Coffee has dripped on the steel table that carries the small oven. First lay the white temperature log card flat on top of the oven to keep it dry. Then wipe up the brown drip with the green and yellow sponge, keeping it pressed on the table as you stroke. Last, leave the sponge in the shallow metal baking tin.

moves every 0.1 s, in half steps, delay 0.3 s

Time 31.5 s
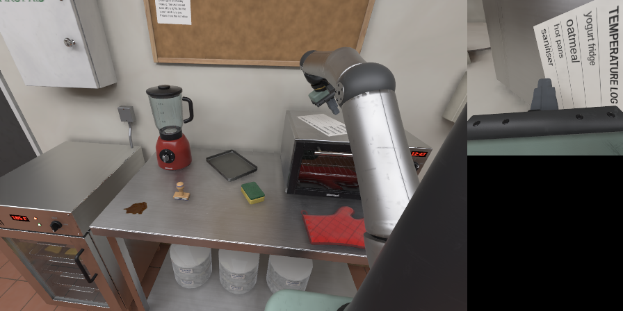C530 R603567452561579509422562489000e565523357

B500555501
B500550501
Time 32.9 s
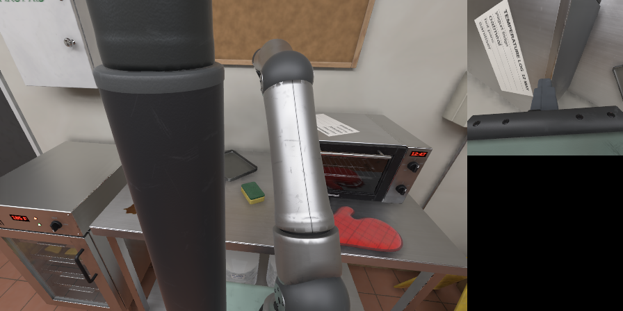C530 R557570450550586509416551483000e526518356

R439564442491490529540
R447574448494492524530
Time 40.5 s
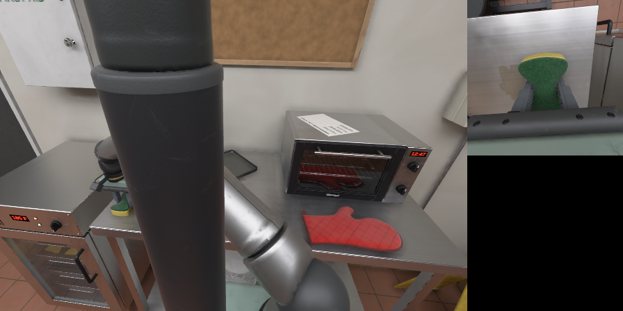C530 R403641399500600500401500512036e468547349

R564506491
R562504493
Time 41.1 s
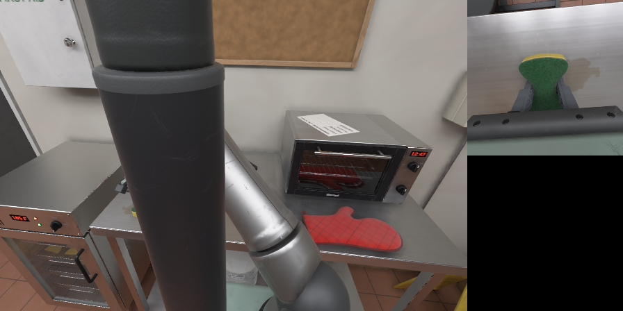C530 R423641397499600500401499512036e479533347

hold
hold
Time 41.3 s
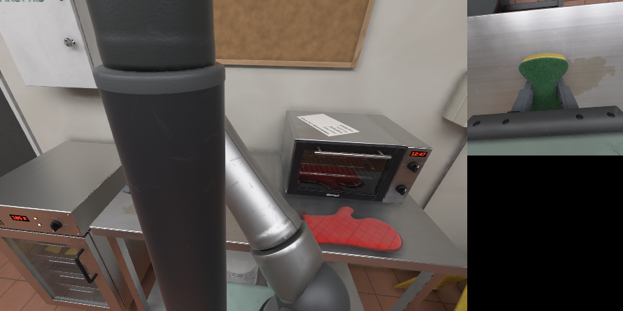C530 R429641397499600500401499512036e482530347

hold
R504484499
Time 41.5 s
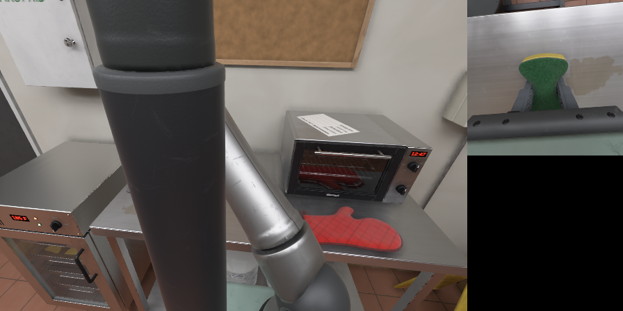C530 R431641396499600500401499512036e484528347

R504460499
R502430501
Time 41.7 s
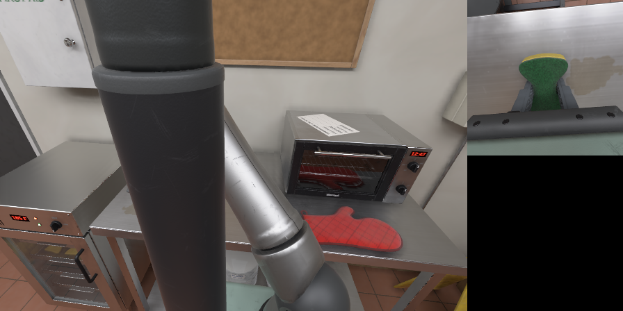C530 R431641396499600500401499512036e484528347

R503410503
R516406512
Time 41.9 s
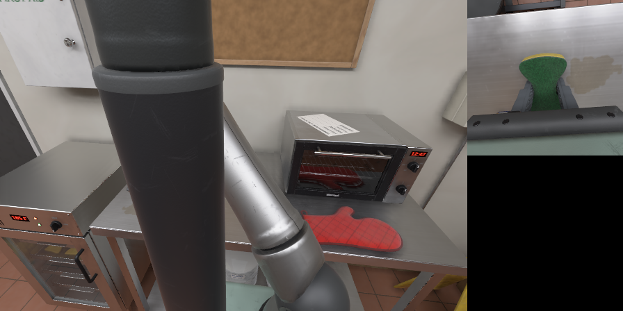C530 R431639396500600500401500512036e484528346

R533416524
R557446543
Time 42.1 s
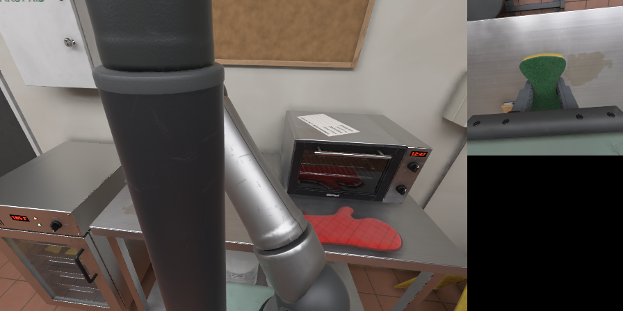C530 R431630396500600500401500512036e487525344

R577478554
R585496560
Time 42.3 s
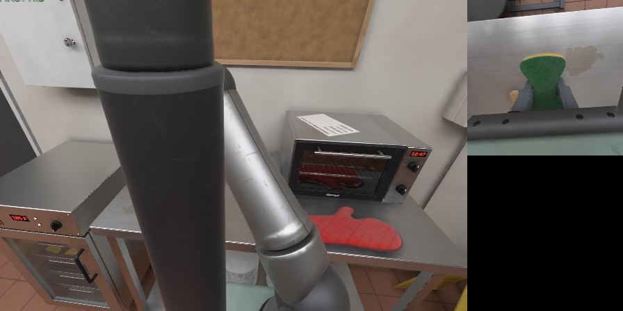C530 R434620398500600500401500512036e490521342

R585498560
R581500563
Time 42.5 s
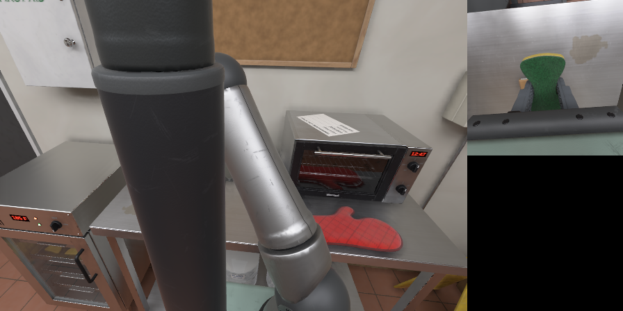C530 R441615403500600500401500512036e494518341

R580500567
R579502570
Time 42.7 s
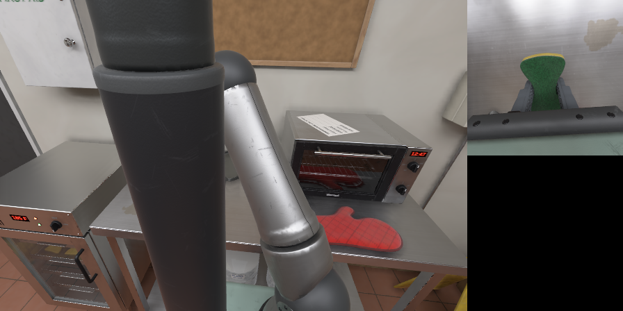C530 R451615410500600500401500512036e499518344

R575500571
R572502574
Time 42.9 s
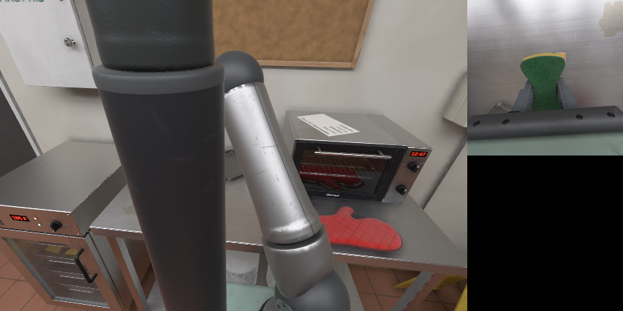C530 R460615417500600500401500512036e502518347

R570500576
R567500579
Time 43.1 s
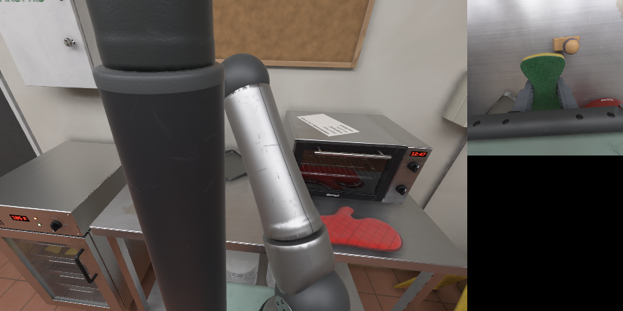C530 R468615425500600499401500512036e505519350

R564500582
R560502585
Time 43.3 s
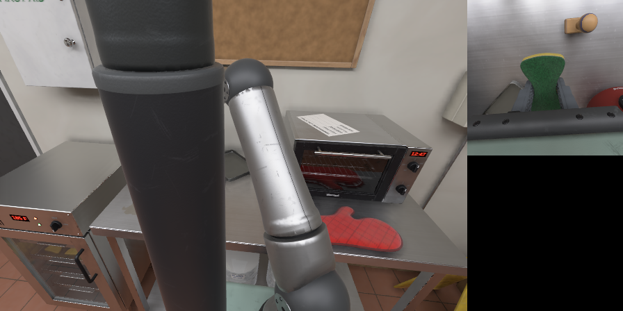C530 R476615433500600499401500512036e508522355

R558504586
R556510584
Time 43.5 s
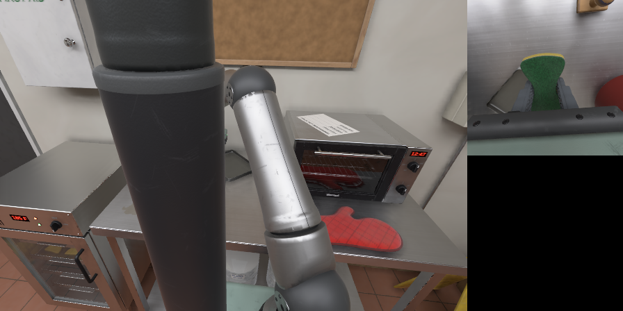C530 R484614442500600499401500512036e510525360

R552524579502500499500
R538552556
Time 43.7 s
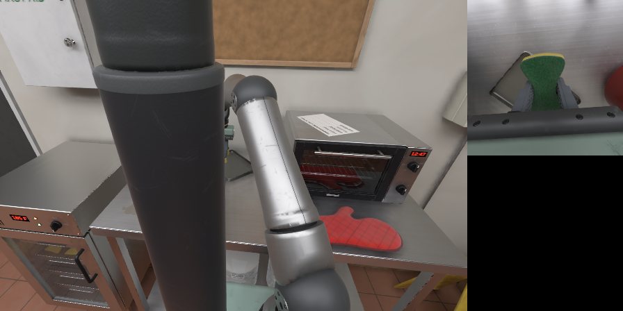C530 R490615452500600499401500512036e513531366

R523576531
R508572514
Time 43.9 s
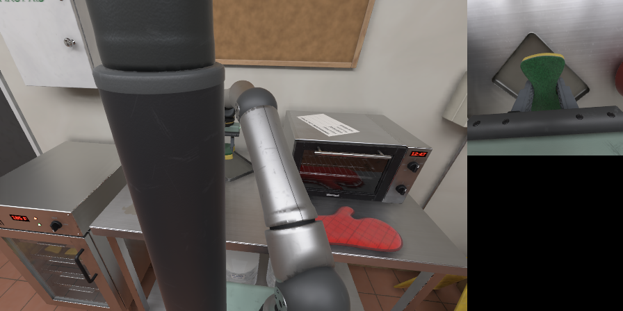C530 R497616461500600499401500512036e515538373

R501554504
R500528500
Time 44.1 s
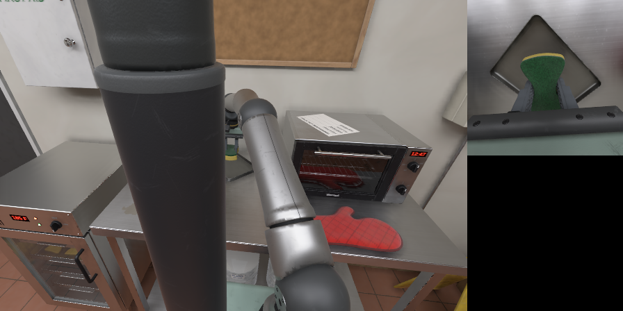C530 R501623467500600500401500512036e517546379

hold
hold
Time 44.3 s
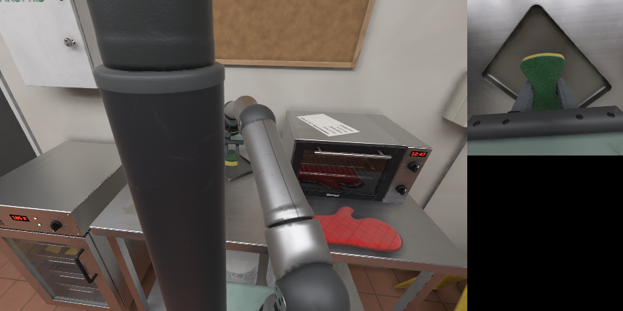C530 R501631468500600500401500512036e517551381

hold
R500512500
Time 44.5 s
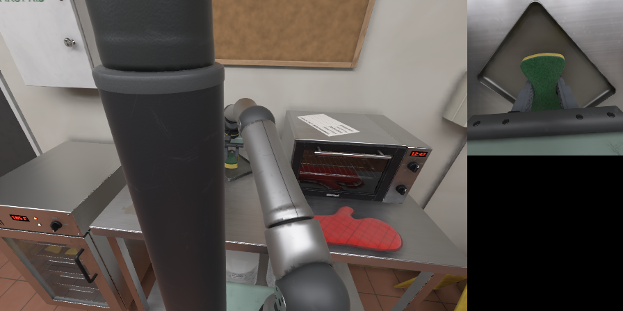C530 R501633468500600500401500512036e517552382

R500526500
R500530500
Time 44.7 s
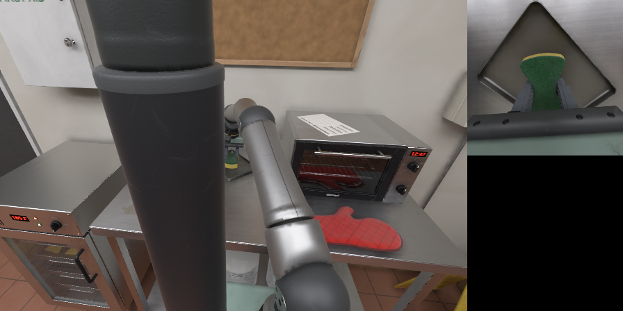C530 R501633468500600500401500512036e517552382

R500526500500500500538
R499516498
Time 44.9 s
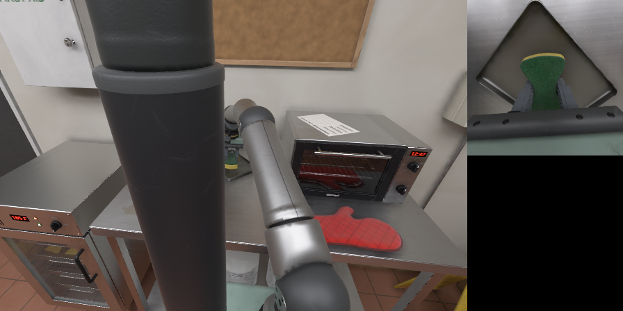C530 R501635468500600500401500512036e517552382

hold
hold
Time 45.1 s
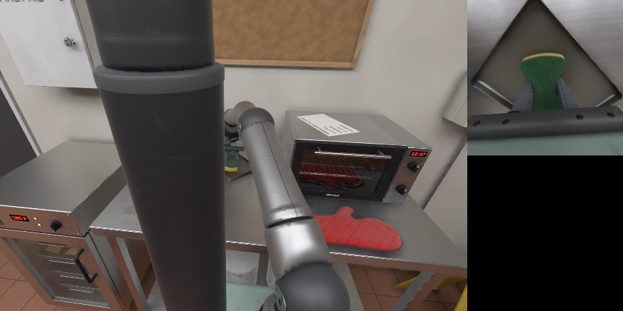C530 R501638468500600500401500512037e517553382

R500496500
R500482500
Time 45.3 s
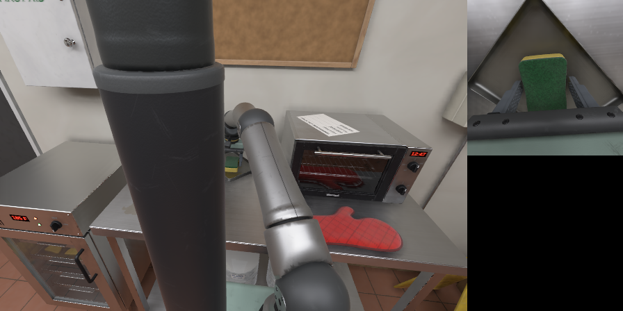C530 R501639468500600500401500512074e517554383

R500462500
R501438498
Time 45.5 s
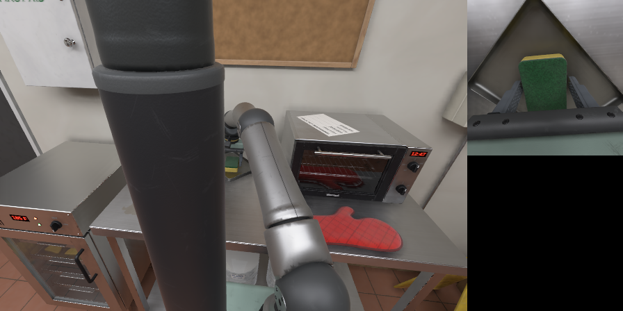C530 R501639468500600500401500512074e517554383

R502422491500500500506
R505418474
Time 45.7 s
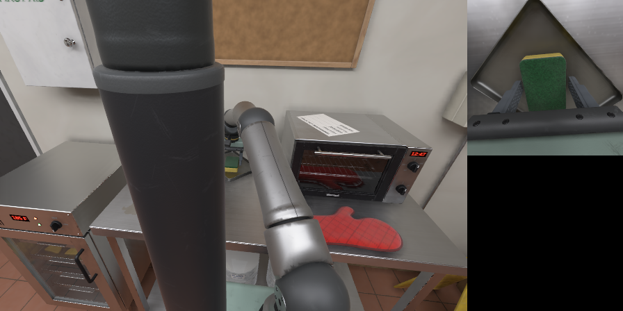C530 R501637468500600500401500512074e517553382

R509424456500500500507
R512432443
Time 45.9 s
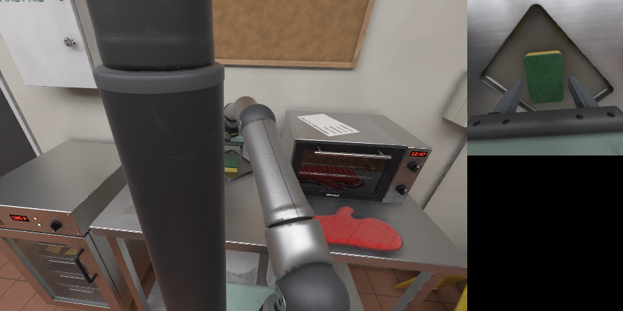C530 R501629467500600500401500512076e517550381

R511442441498500501503
R509456450
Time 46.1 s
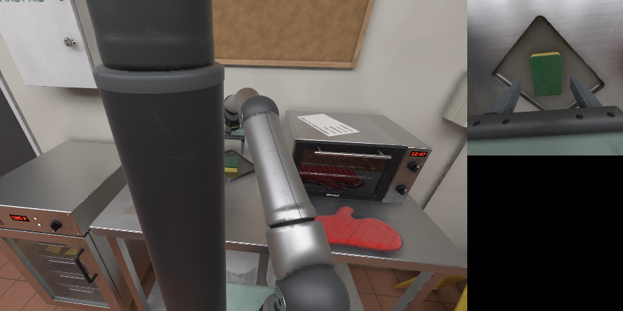C530 R502620464500600500401500512087e518544378

R507470465
R504486482
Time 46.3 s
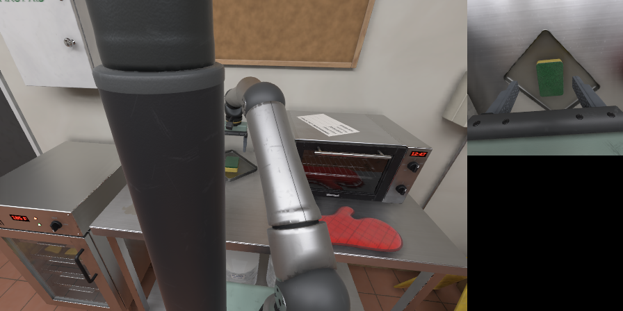C530 R503613457500600501401500512090e519535372

hold
hold
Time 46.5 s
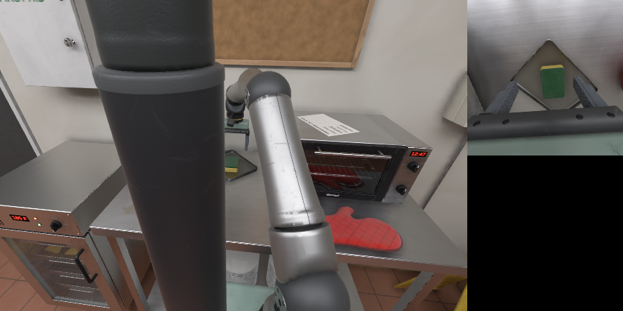C530 R504608452500600500401500512090e520529366

R500500500
hold
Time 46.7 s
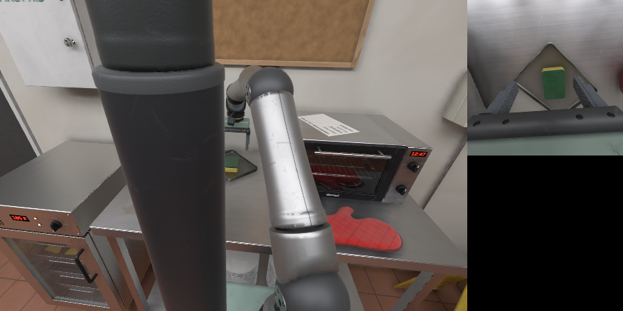C530 R504607451500600500401500512090e520526364

hold
hold
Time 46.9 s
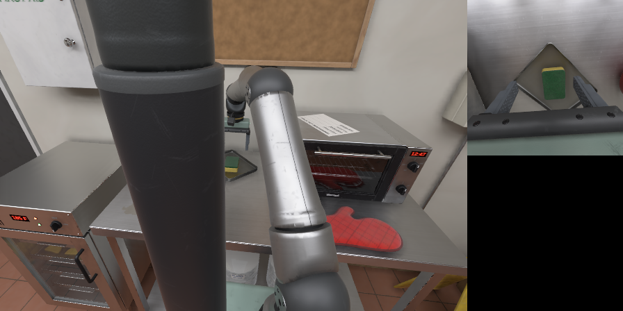C530 R504607451500600500401500512090e520526364

hold
hold
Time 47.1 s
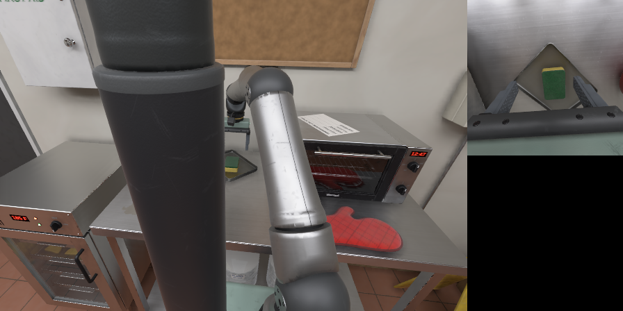C530 R504607451500600500401500512090e520526364

hold
hold
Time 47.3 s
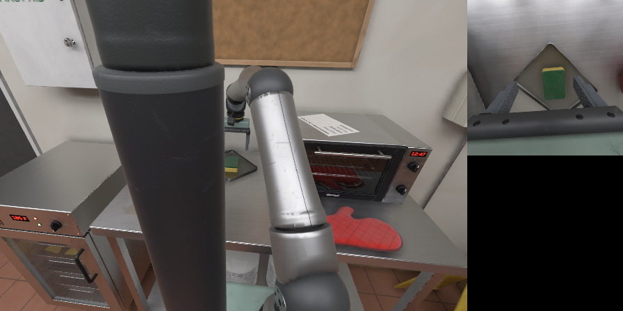C530 R504607451500600500401500512090e520526364

hold
hold
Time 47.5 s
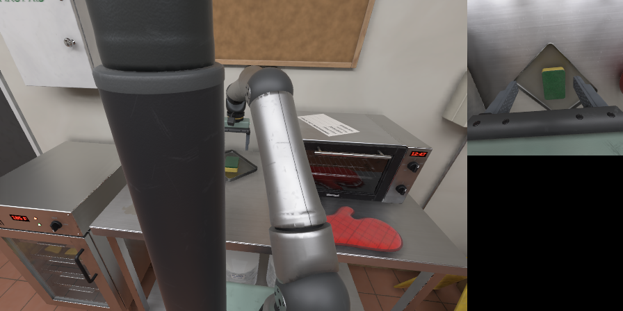C530 R504607451500600500401500512090e520527364

hold
hold
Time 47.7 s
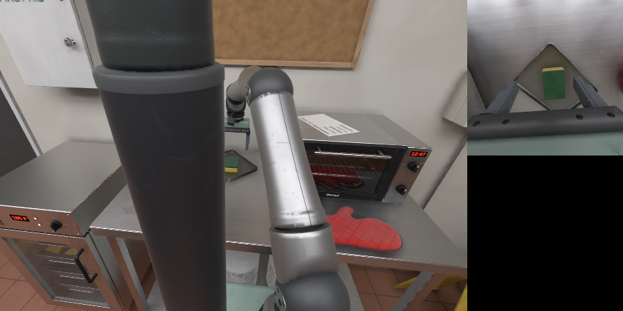C530 R504607451500600500401500512090e520527364

hold
hold
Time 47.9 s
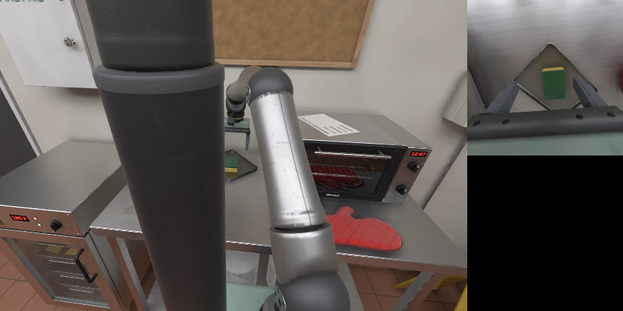C530 R504607451500600500401500512090e520527364

hold
hold
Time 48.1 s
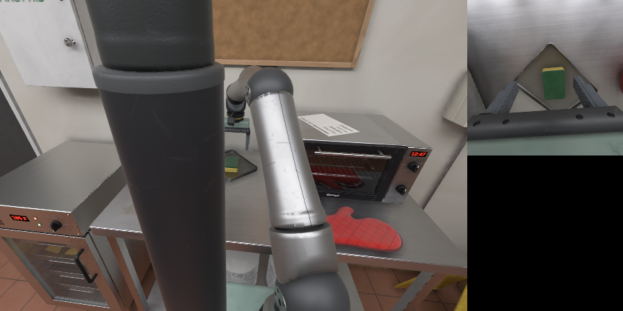C530 R504607451500600500401500512090e520527364

done
